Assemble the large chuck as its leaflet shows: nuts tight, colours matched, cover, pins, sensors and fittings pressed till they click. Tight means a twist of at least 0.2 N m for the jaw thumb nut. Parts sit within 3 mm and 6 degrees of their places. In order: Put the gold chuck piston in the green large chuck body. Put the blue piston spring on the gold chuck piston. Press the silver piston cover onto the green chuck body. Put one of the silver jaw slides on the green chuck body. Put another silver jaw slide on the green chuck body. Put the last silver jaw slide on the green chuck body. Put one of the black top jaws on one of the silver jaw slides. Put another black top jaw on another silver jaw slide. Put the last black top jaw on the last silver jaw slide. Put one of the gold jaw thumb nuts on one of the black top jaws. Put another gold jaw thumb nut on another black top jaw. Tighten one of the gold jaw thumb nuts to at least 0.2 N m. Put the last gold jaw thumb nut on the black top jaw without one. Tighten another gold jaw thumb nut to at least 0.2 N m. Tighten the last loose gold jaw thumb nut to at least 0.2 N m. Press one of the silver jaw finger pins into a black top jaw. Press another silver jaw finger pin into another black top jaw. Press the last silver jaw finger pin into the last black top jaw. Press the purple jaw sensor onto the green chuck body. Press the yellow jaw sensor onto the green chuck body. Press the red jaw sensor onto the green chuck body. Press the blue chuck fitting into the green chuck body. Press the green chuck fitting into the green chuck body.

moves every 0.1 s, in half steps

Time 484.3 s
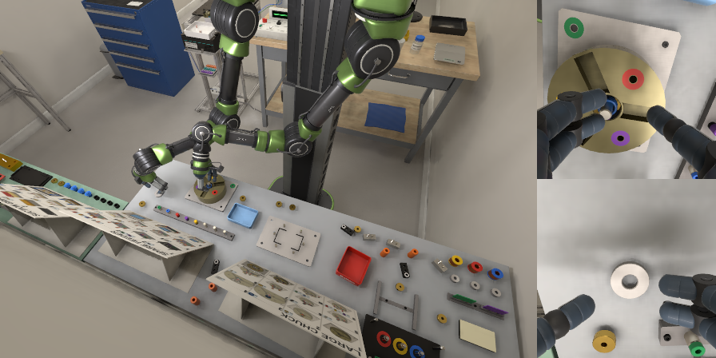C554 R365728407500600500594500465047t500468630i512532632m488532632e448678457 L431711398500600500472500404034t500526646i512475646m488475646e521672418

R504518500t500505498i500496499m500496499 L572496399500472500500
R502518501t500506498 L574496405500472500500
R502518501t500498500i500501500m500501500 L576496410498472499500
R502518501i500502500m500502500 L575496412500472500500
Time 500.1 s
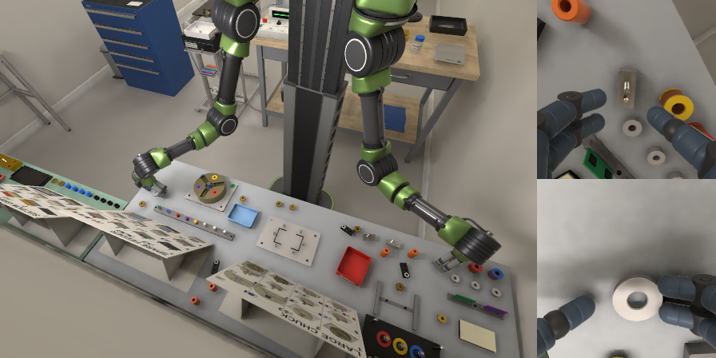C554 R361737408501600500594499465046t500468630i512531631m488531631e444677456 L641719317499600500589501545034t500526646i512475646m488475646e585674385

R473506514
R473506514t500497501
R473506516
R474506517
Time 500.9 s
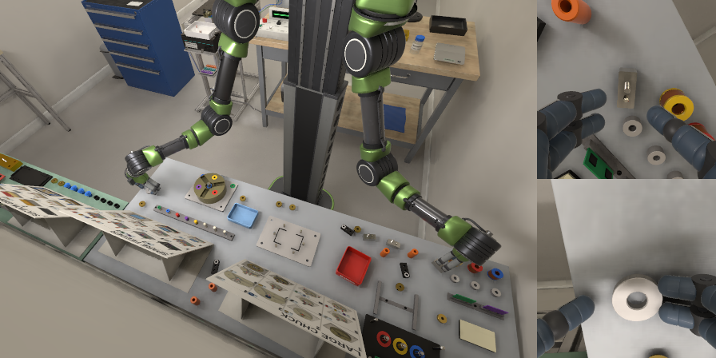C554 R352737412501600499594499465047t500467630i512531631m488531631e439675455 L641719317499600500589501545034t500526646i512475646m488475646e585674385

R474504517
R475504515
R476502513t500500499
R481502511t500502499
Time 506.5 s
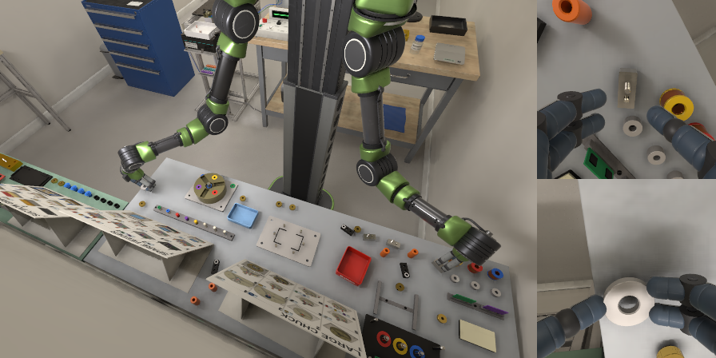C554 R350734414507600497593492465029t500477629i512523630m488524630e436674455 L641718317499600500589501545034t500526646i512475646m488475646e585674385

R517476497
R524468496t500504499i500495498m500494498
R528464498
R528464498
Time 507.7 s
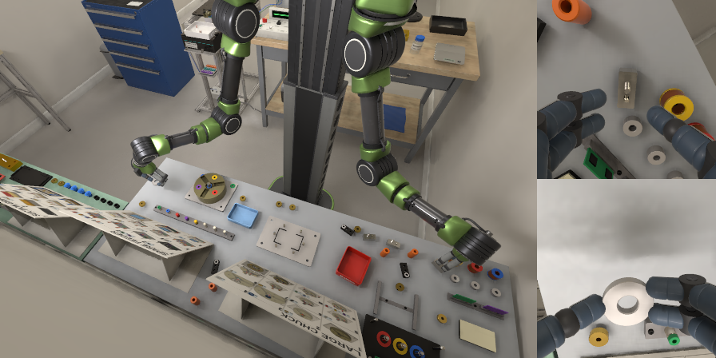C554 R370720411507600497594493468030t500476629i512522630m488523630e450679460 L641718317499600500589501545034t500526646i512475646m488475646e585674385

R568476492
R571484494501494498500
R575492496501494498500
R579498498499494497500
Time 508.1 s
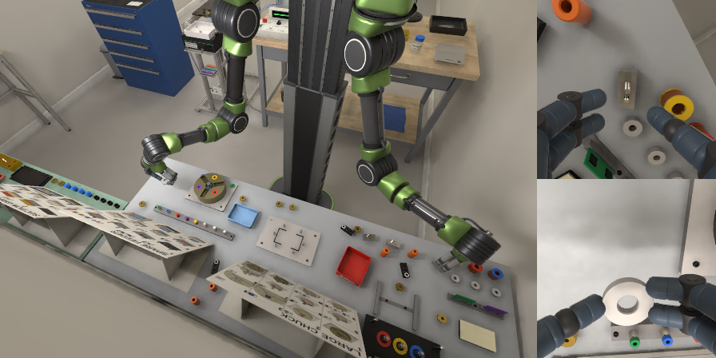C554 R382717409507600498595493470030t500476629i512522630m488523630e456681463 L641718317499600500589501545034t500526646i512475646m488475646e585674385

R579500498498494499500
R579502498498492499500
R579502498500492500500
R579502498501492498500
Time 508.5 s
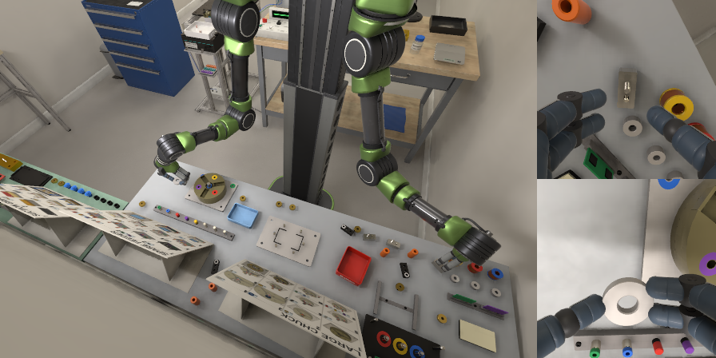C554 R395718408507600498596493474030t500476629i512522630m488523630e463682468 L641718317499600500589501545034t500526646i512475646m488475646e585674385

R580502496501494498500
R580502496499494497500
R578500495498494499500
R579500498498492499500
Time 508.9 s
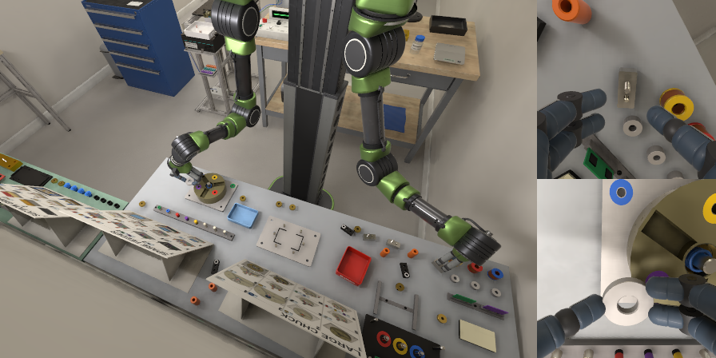C554 R409718407507600498597493478030t500476629i512522630m488523630e469683474 L641719317499600500589501545034t500526646i512475646m488475646e585674385

R578500499
R567500499501494498500
R555502500
R546504497
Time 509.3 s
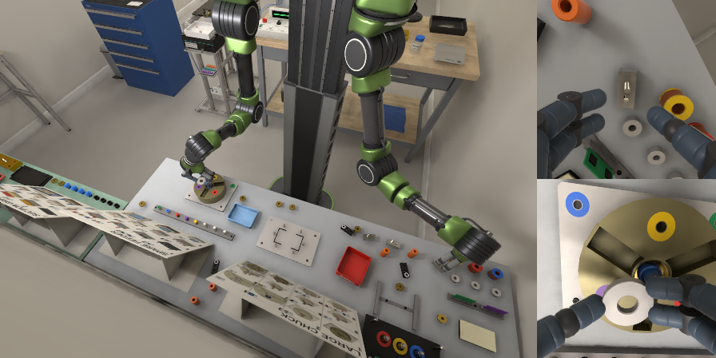C554 R420718407507600499598493481030t500476629i512522630m488523630e472683479 L641718317499600500589501545034t500526646i512475646m488475646e585674385

R540504499
R526502501
R513500502
hold
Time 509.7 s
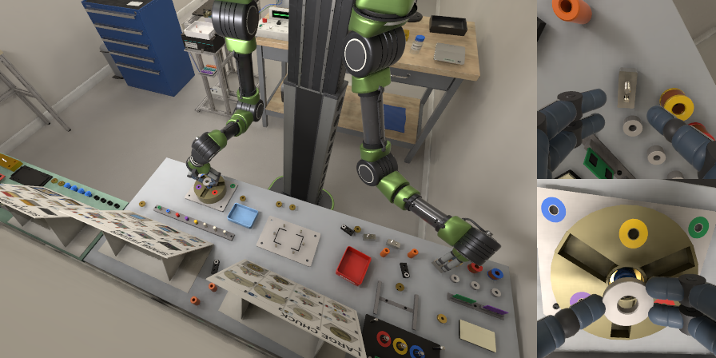C554 R426719406508600499598492481030t500476629i512522630m488523630e472683480 L641719317499600500589501545034t500526646i512475646m488475646e585674385

R501500503
hold
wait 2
R501502503
R501504503
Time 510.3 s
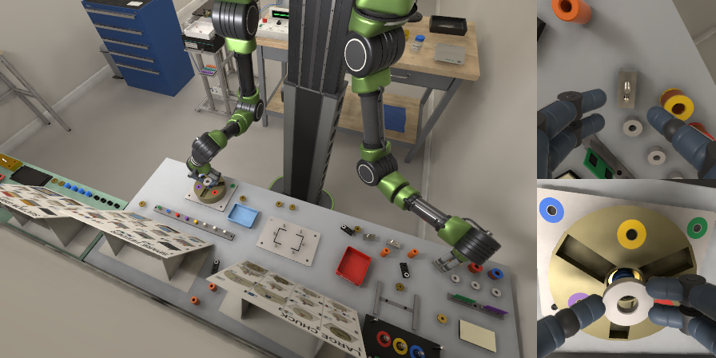C554 R426719406508600499598492481030t500476629i512522630m488523630e472683481 L641719317499600500589501545034t500526646i512475646m488475646e585674385

R500506504
R498506504
R498506504
R498506504
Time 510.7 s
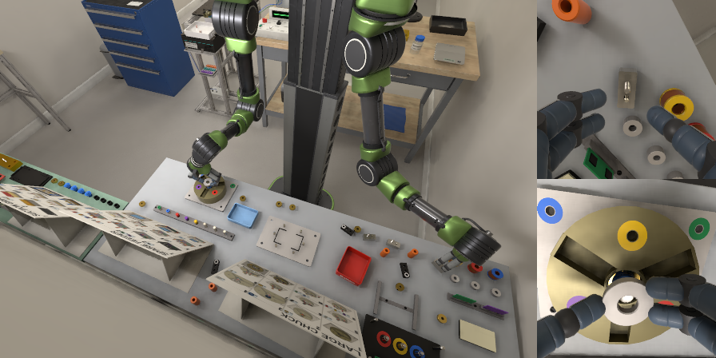C554 R426720407508600499598492481030t500476629i512522630m488523630e473683481 L641718317499600500589501545034t500526646i512475646m488475646e585674385

R500506504
R501506503
R501506503
R501506503
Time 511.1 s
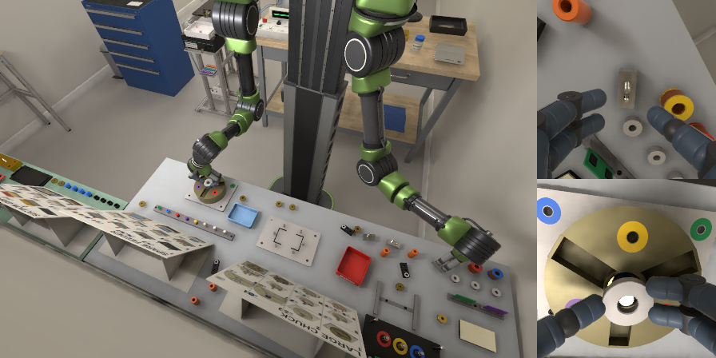C554 R426721407508600499598492481030t500476629i512522630m488523630e473683481 L641719317499600500589501545034t500526646i512475646m488475646e585674385

R501508503
hold
R500506504
R498506504
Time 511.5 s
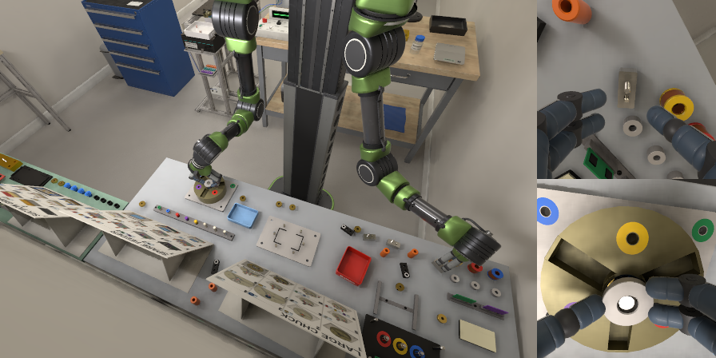C554 R426722407508600499598492481030t500476629i512522630m488523630e473683482 L641719317499600500589501545034t500526646i512475646m488475646e585674385

R499508502
R499508502
R499506502
R499506502
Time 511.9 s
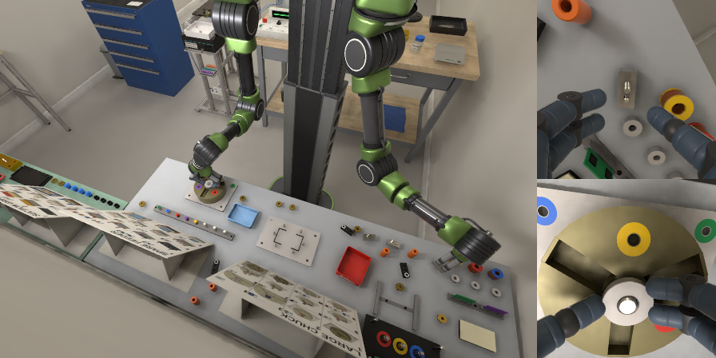C554 R426724407508600499598492481029t500476629i512522630m488523630e473683482 L641719317499600500589501545034t500526646i512475646m488475646e585674385

R499506502
R499508502
R499500502
hold
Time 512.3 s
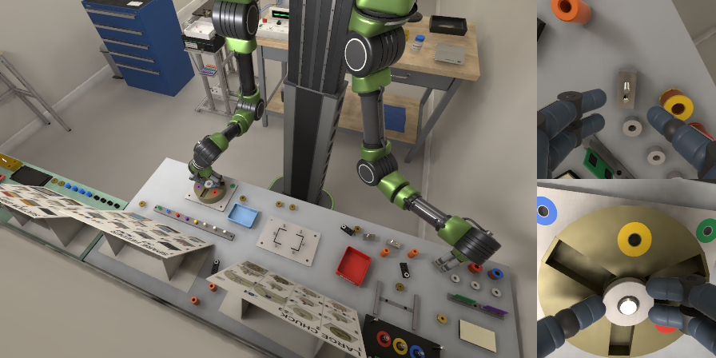C554 R426724407507600499598492481029t500476629i512522630m488523630e473683482 L641719317499600500589501545034t500526646i512475646m488475646e585674385

hold
hold
hold
hold
Rt500503499i500497498m500496498
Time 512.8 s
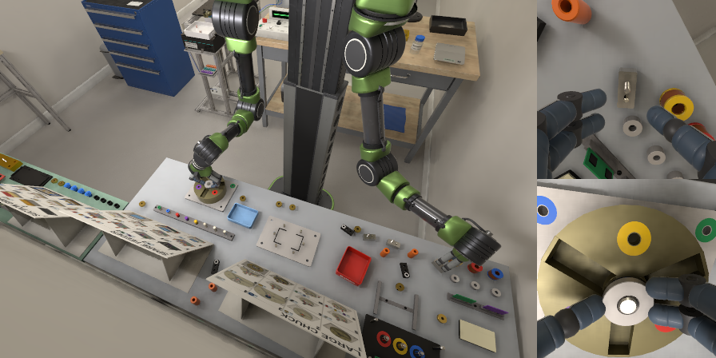C554 R426724407508600499598492481029t500476629i512522630m488523630e473683482 L641719317499600500589501545034t500526646i512475646m488475646e585674385

R501500503t500501500i500499500m500499500
Rt500499500i500501500m500501500
Rt500498500i500502500m500502500
Rt500497500i500504500m500503500
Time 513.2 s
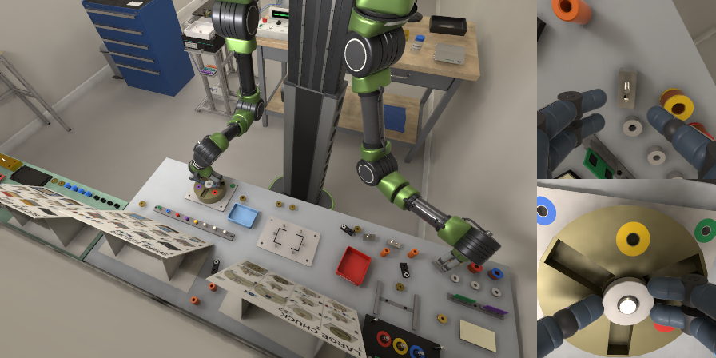C554 R426724407508600499598492481033t500475629i512524630m488525631e473683482 L641719317499600500589501545034t500526646i512475646m488475646e585674385

Rt500495500i500504500m500504500
hold
Rt500496500i500502500
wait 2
Rt500498501
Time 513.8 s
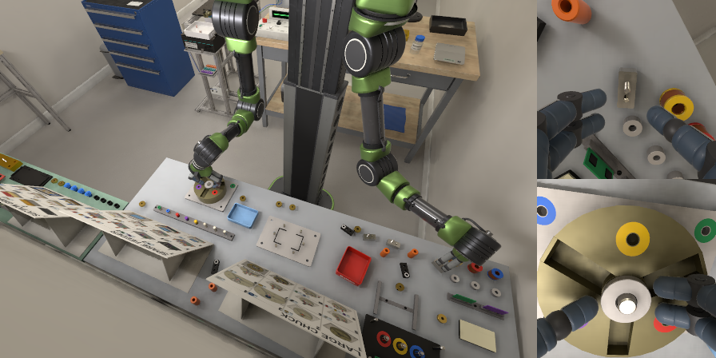C554 R426724407508600499598492481041t500470629i512528630m488529631e473683482 L641719317499600500589501545034t500526646i512475646m488475646e585674385

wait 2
R498494504
R498488504
R496484503499500506500t500500501
R497484501501500512500t500501500i500501500
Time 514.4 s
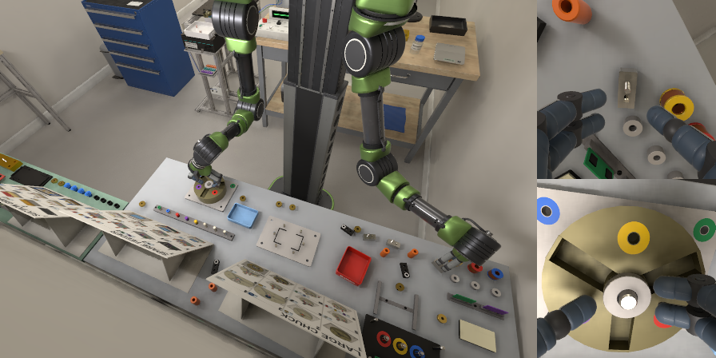C554 R426722407506600499598494481042t500469630i512528630m488529631e473683482 L641718317499600500589501545034t500526646i512475646m488475646e585674385

R496486503501500516500
R496488503501500516500
R496492503501500512500
hold
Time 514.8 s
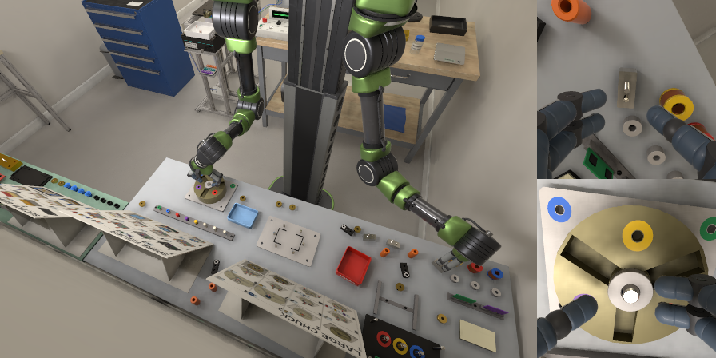C554 R425720407498600500598502481042t500470630i512529630m488529631e473683483 L641719317499600500589501545034t500526646i512475646m488475646e585674385

hold
Rt500504500i500496500m500496500
Rt500512500i500488500m500488500
Rt500512500i500488500m500488500
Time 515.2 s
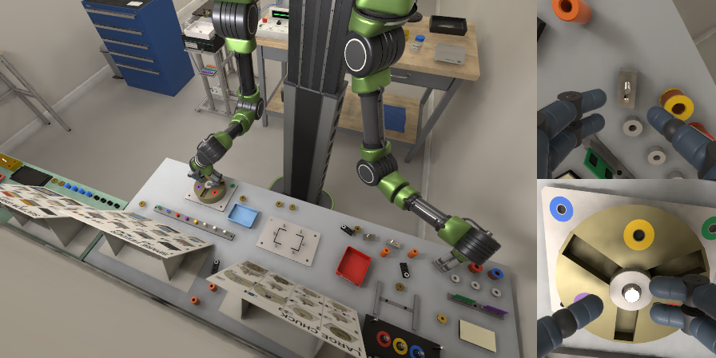C554 R425720407497600500598502481028t500477630i512522631m488522631e473683483 L641718317499600500589501545034t500526646i512475646m488475646e585674385

Rt500506500i500495500m500495500
Rt500503498i500498499m500498499
Rt500503500i500497500m500496500
Rt500502500i500499500m500498500
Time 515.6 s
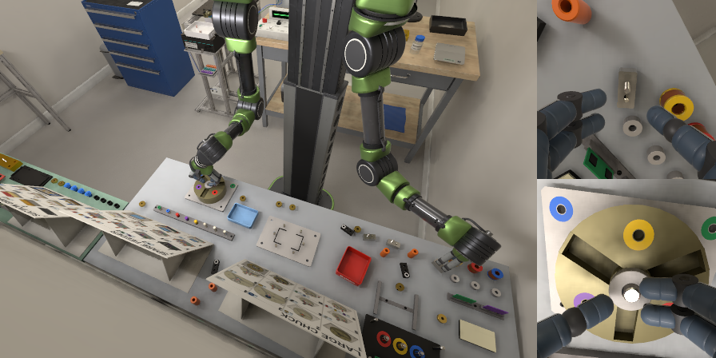C554 R425720407497600500598502481017t500482629i512517630m488517631e473683483 L641718317499600500589501545034t500526646i512475646m488475646e585674385

Rt500503499i500498499m500498499
Rt500502500i500498500m500498500
Rt500501500i500499500m500499500
Rt500503499i500498500m500497499
Rt500501500i500500501m500499500
Rt500502499i500498499m500498499
Rt500499501i500499500m500501501
Ri500499500
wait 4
R499502502
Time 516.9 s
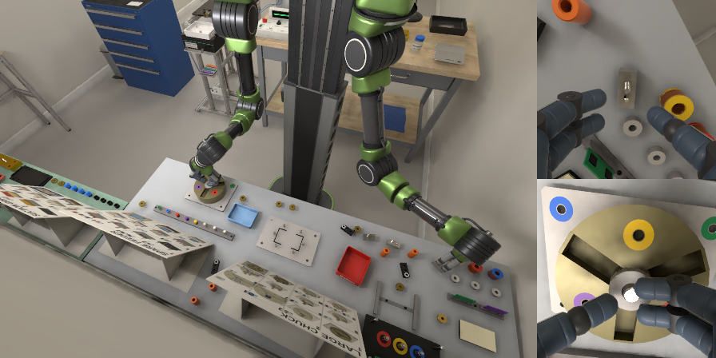C554 R425720407498600500598502481012t500485629i512514630m488515631e473683483 L641719317499600500589501545034t500526646i512475646m488475646e585674385

R499506502
R498508504
R498508504
R500506504
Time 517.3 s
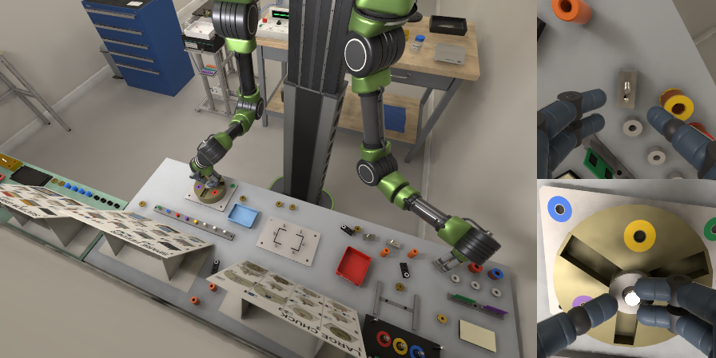C554 R425721407498600500598502481012t500485629i512514630m488515631e473683483 L641719317499600500589501545034t500526646i512475646m488475646e585674385

R501506503
R501506503
R499506502
R499506502
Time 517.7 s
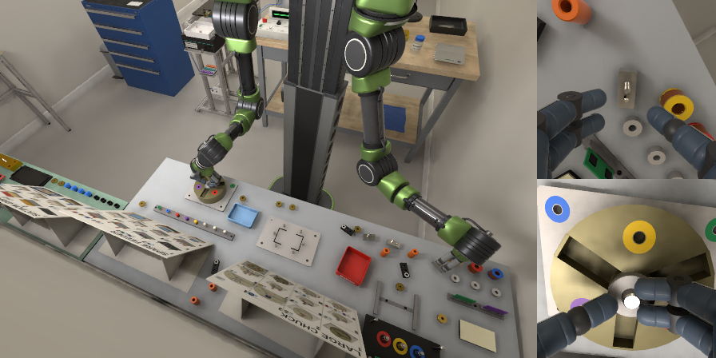C554 R425722407497600500598503481012t500485629i512514630m488515631e473683483 L641718317499600500589501545034t500526646i512475646m488475646e585674385

R498508504
R498510504
R499510502t500499501
R499512502
R499514502t500498502
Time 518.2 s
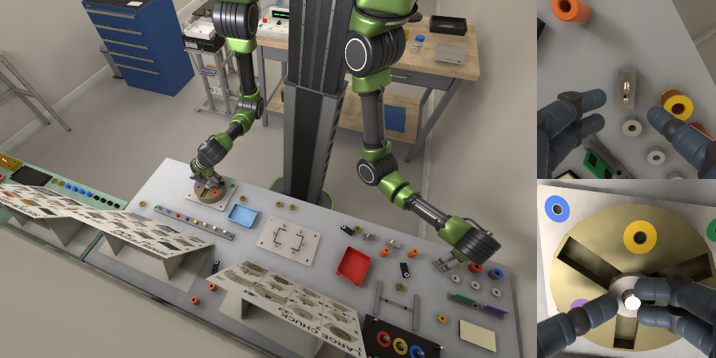C554 R425722407497600500598503481012t500485628i512514630m488515630e473683483 L641719317499600500589501545034t500526646i512475646m488475646e585674385

Ri500500501
hold
hold
R499498502t500498503m500500501
R499484502
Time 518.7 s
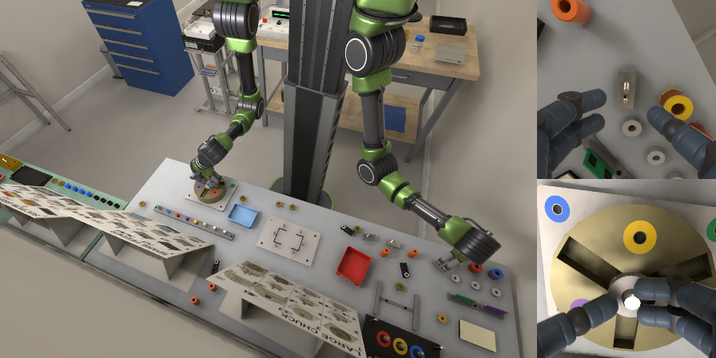C554 R425722407497600500598503481012t500485629i512514631m488515631e473683483 L641719318499600500589501545034t500526646i512475646m488475646e585674385

R499470502i500501501
R494460504t500494501i500504500m500504500
R468466507500504500500t500488499i500513500m500512500
R438478510500506500500t500483500i500518501m500518501
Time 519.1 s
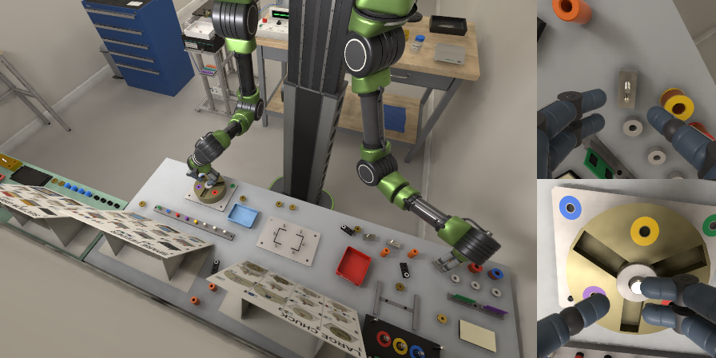C554 R423717407497600500598502480028t500476631i512522631m488522631e473683482 L641718317499600500589501545034t500526646i512475646m488475646e585674385

R413488511501508498500t500487500
R400492510501508498500
R398492509500508500500m500503500
R398490509500510500500
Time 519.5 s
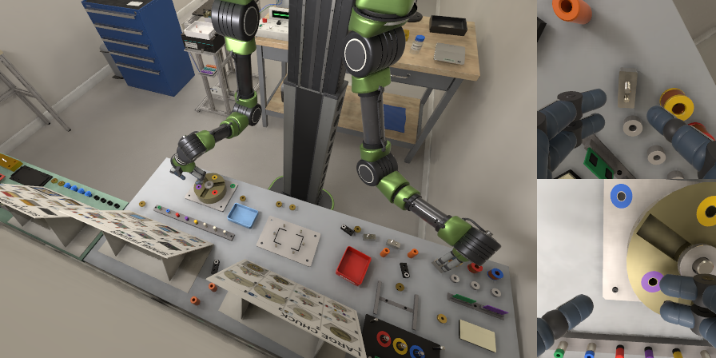C554 R407716408499600500597501476049t500466631i512533632m488533632e470683475 L641718317499600500589501545034t500526646i512475646m488475646e585674385

R400490510500510500500
R400490510500508500500
R400492510500508500500
R399492507500508500500
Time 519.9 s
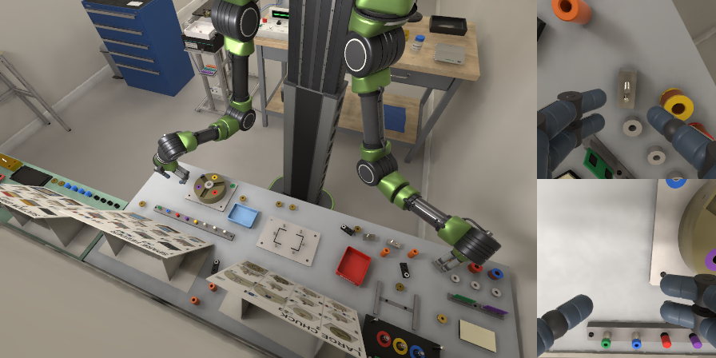C554 R390714409500600500596500471050t500466631i512533632m488533632e463682467 L641718317499600500589501545034t500526646i512475646m488475646e585674385

R401492508500510500500
R401492508500510500500
R401490508500508500500
R407490509500508500500
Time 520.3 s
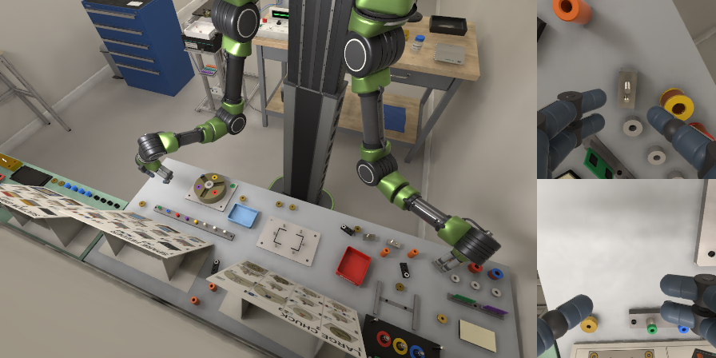C554 R374713410501600501594500466050t500466631i512533632m488533632e453680460 L641718317499600500589501545034t500526646i512475646m488475646e585674385

R432492508
hold
hold
hold
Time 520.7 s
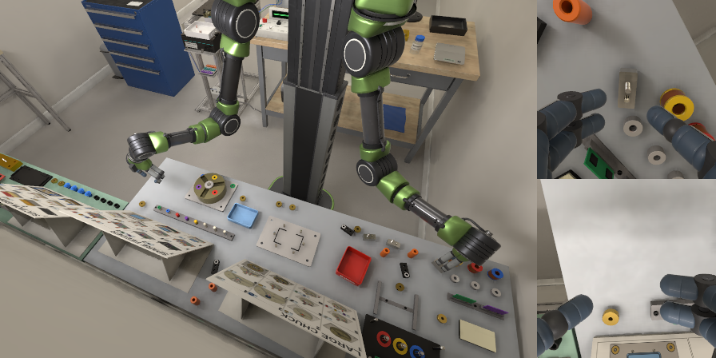C554 R367712410501600501593500464050t500466631i512533632m488533632e448678457 L641718317499600500589501545034t500526646i512475646m488475646e585674385

hold
hold
hold
L499512502t500499499i500501500m500501500
L498526504500498500500
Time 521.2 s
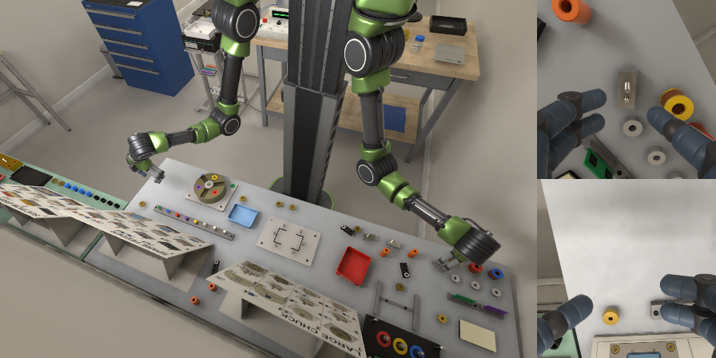C554 R367712410500600501593500464050t500466631i512533632m488533632e448678457 L641719317499600500589501545034t500526646i512475646m488475646e585674385

L496538503500496500500t500499500
L496540503498496499500
L496534503
L498528504
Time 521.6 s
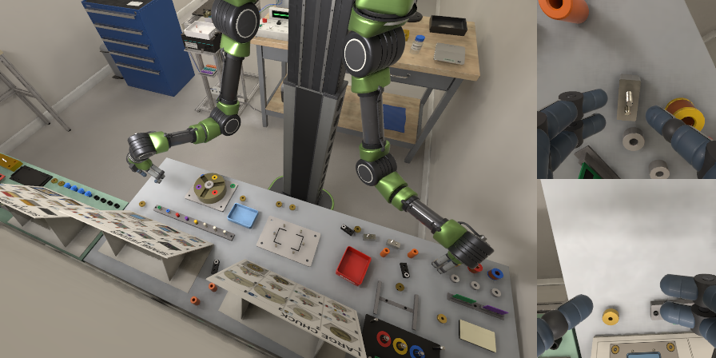C554 R367712410500600501593500464050t500466631i512533632m488533632e448678457 L641725318500600500588501547032t500525645i512476646m488476646e584675385

L499522502
L501520503
L501520503
L501520503
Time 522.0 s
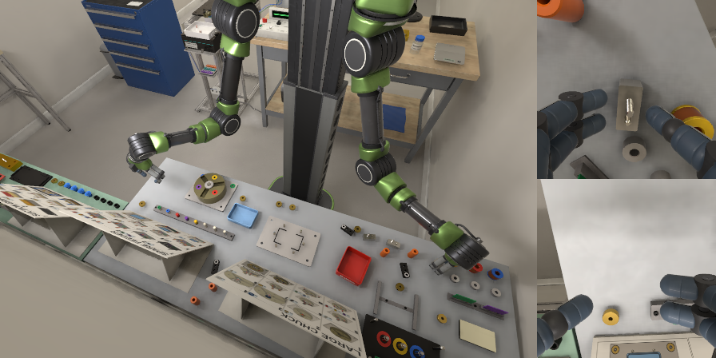C554 R367712410500600501593500464050t500466631i512533632m488533632e448678457 L641729318500600499588501547032t500525646i512476646m488476646e584675386

hold
L498506504
hold
hold
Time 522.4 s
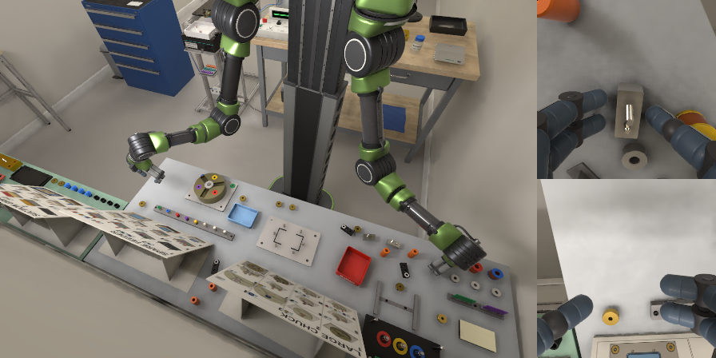C554 R367712410500600501593500464050t500466631i512533632m488533632e448678457 L641731318500600499588501547032t500525646i512476646m488476646e584675386

hold
Lt500496500i500504500m500503500
Lt500495500m500504500
Lt500495500i500504500m500504500
Lt500495500i500504500m500504500
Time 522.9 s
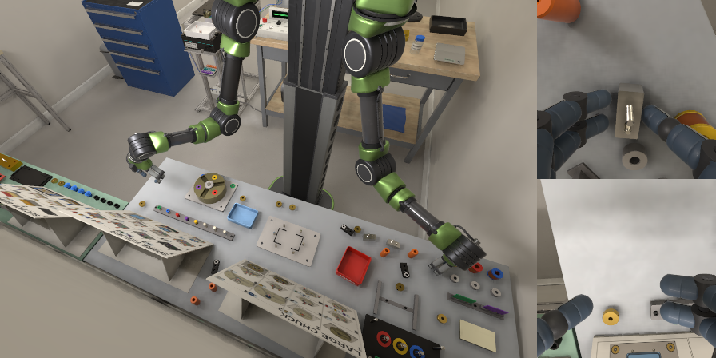C554 R367712410500600501593500464050t500466631i512533632m488533632e448678457 L641731318500600499588501547024t500520646i512479646m488479646e584675386

Lt500495500i500504500m500504500
Lt500501500i500504500m500504500
Lt500502500i500504500m500504500
Li500499500m500504500
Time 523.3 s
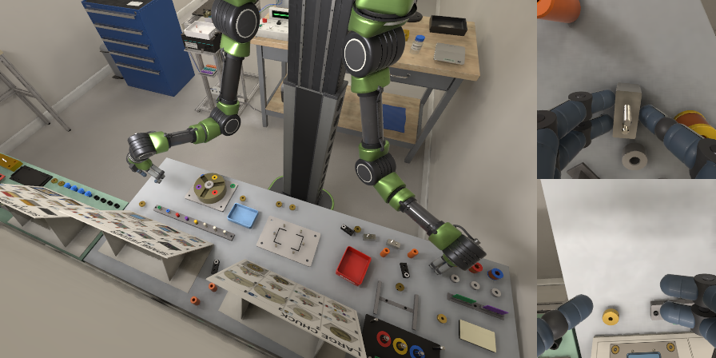C554 R367712410500600501593500464050t500466631i512533632m488533632e448678457 L641731318500600499588501547019t500519646i512483647m488483646e584675386

Li500499500m500504500
Lt500499500i500501500m500499500
Lt500493498i500505499m500503499
Lt500488495i500510497m500508497
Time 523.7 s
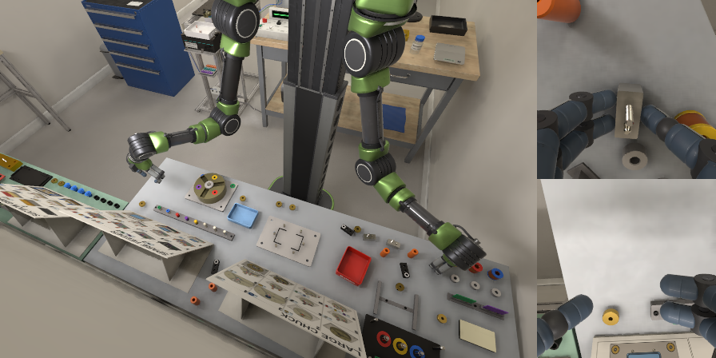C554 R367712410500600501593500464050t500466631i512533632m488533632e448678457 L641731318500600499588501547018t500519646i512484646m488484646e584675386

Lt500485494i500512496m500511496
Lm500511496
Lm500512496
L501496503
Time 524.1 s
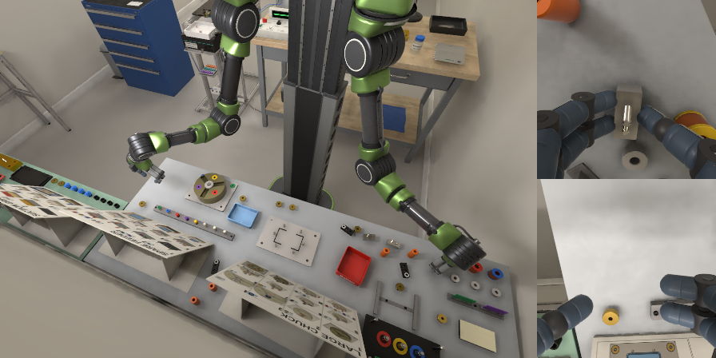C554 R367712410500600501593500464050t500466631i512533632m488533632e448678457 L641731318500600499588501547015t500517645i512485646m488485646e584675386

L502490501
L502486501
L500482500
L499472502
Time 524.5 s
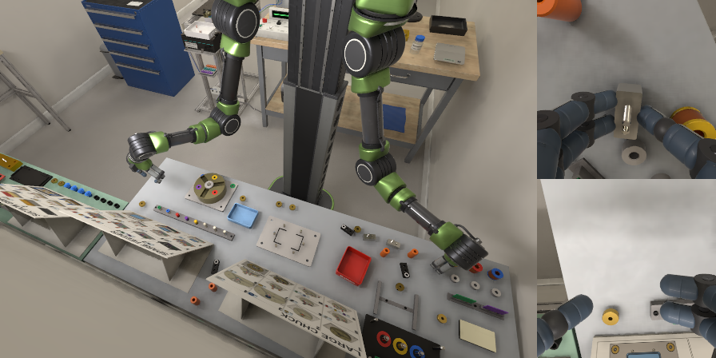C554 R367712410500600501593500464050t500466631i512533632m488533632e448678457 L641729318500600499588501547015t500517645i512485646m488485646e584675386

L499454502
L499436502
L499426502
L481434498496496498500
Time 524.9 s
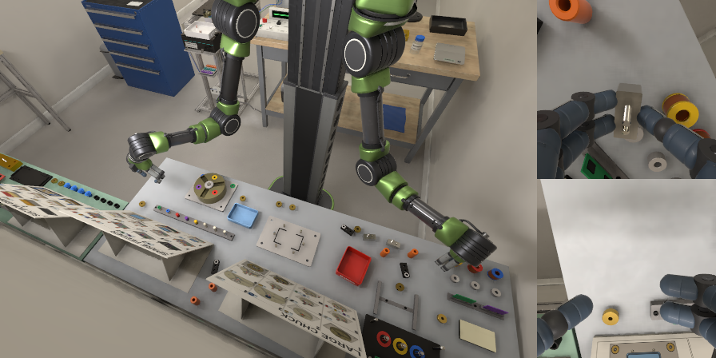C554 R367712410500600501593500464050t500466631i512533632m488533632e448678457 L641720317500600499588501547015t500517645i512485646m488485646e584674385

L451454487488486492500
L425474480479480488500
L415484479471478486500
L422488483468480487500
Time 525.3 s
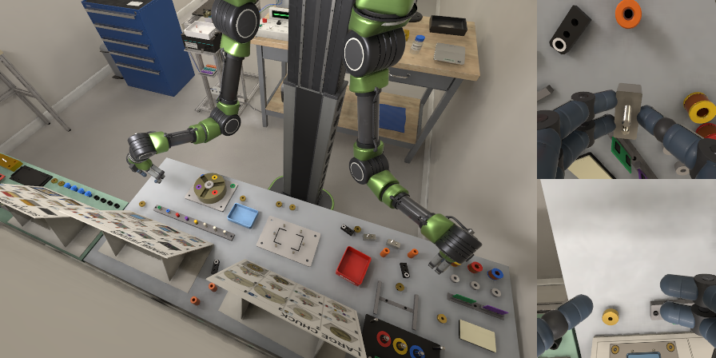C554 R367712410500600501593500464050t500466631i512533632m488533632e448678457 L629715314507599488583501556015t500517645i512485646m488485646e579677388

L433490488466484488500
L444494493465486490500
L449496496463488489500
L445496494461488493500
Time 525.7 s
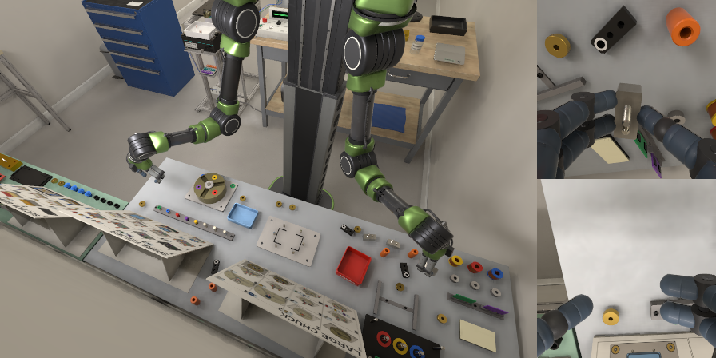C554 R367712410500600501593500464050t500466631i512533632m488533632e448678458 L620714311516594469578507562015t500517645i512485646m488485646e573680397

L436496494461486494500
L426494493460486501500
L413492496462484506500
L407490495464484514500
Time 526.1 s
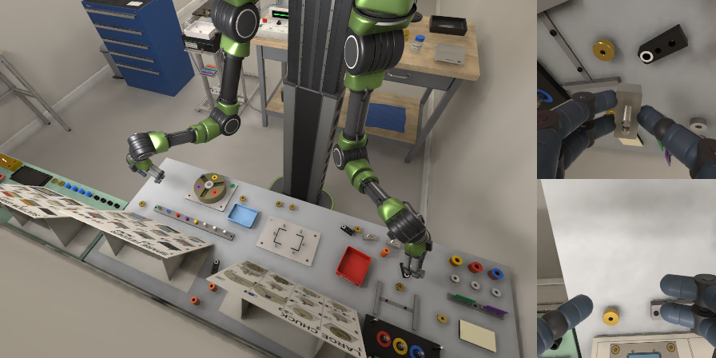C554 R367712410500600501593500464050t500466631i512533632m488533632e448678457 L607713310519585450573522565015t500517645i512485646m488485646e568682407

L403490498466482519500
L401492499469482523500
L394492500471482528500
L388492502473484534500
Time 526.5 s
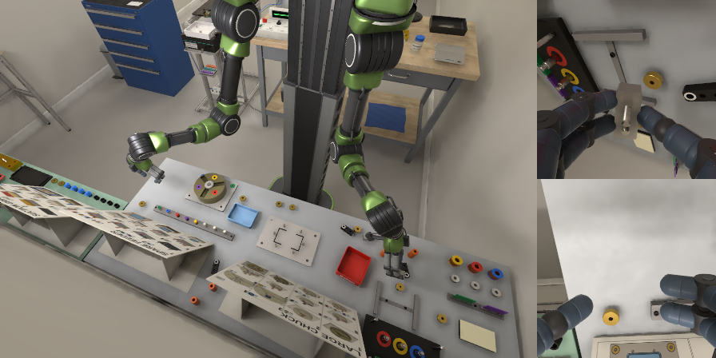C554 R367712410500600501593500464050t500466631i512533632m488533632e448678457 L590712309515577438561542567015t500517645i512485646m488485646e566683415

L386490506476484537500t500488496i500512495m500512495
L387490510480486542500
L388492513484486543500
L389492514490486544500
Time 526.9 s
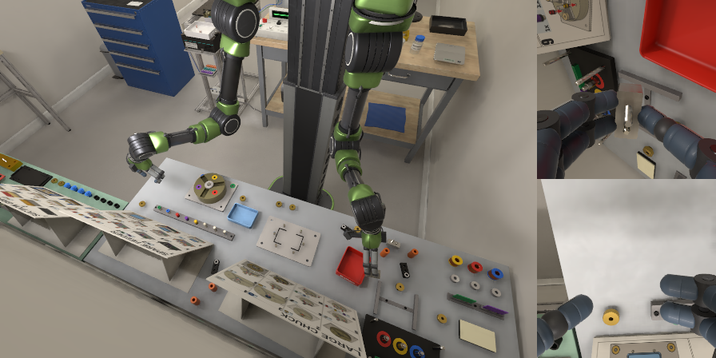C554 R367712410500600501593500464050t500466631i512533632m488533632e448678457 L571711310504571430543562565015t500517645i512486646m488486646e565683420

L390494516494486546500
L392494517498488546500
L393494520501488545500
L394494523504488546500
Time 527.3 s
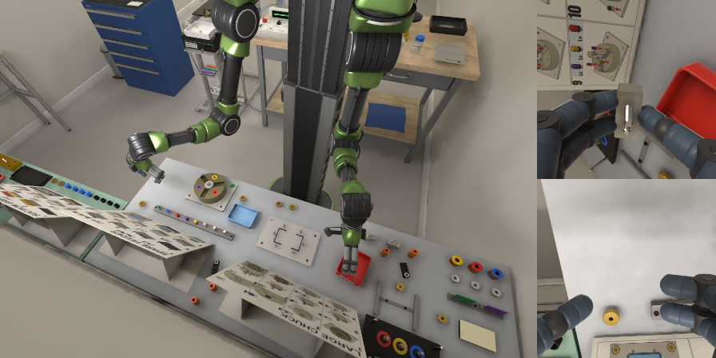C554 R367712410500600501593500464050t500466631i512533632m488533632e448678457 L553710312493569428521571567015t500517645i512486646m488486646e566683422

L395494525507488545500
L396496528510488545500
L396496528512488545500
L395496530514488544500
